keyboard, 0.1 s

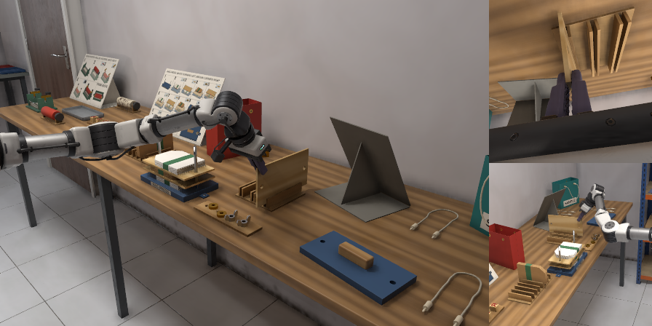R 42 418 1016, 38 85 37, -71 0 71, 6. Base. Camera 550, 0 37 93, 100 1 0

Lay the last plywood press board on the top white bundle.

> a3 r17 w2 i1 e1 x6
